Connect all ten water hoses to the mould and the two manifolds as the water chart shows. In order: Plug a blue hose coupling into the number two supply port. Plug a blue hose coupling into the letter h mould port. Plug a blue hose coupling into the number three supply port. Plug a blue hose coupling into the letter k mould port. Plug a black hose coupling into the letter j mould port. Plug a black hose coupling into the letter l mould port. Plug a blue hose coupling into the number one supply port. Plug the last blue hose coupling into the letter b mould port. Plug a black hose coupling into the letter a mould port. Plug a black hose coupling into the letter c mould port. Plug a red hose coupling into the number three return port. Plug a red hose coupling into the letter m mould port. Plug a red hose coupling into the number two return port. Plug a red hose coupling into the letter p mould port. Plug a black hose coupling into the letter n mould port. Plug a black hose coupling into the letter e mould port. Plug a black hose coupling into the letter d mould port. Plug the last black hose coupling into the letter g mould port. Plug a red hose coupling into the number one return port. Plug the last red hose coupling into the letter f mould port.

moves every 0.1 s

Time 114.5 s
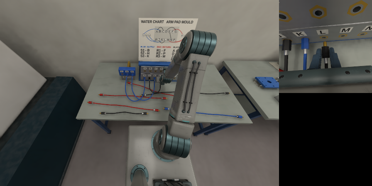C555 R550669407501579561600501498019e551543333 E500555

R499499506
R499500505
R500500505
R501500505
R500500504
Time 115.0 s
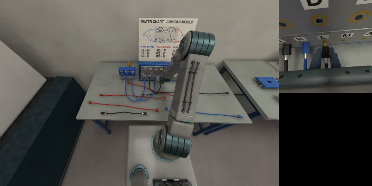C555 R550669410501579561600501498019e551544334 E500555

R500500503
R500500503
R500500504
R501500505
R501499505
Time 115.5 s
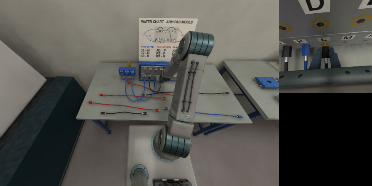C555 R550669411500579561600501498019e551545335 E500555

R501499506
R501499508
R501499507
R501499509
R501500510
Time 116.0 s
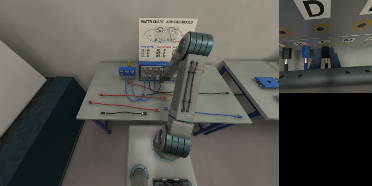C555 R550669413500580560600501498019e551545335 E500555

R501500511
R501500512
hold
hold
R501500505
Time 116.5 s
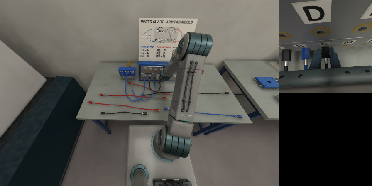C555 R550669414500580560600501498019e551546336 E500555

R500500501
R500500498
R500500496
hold
R500500496
hold
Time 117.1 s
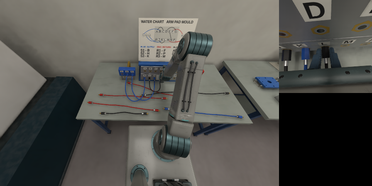C555 R550669413501579562600501498019e551545335 E500555

hold
hold
R500500498499500500514
R500500499499500500511
R500500500
hold
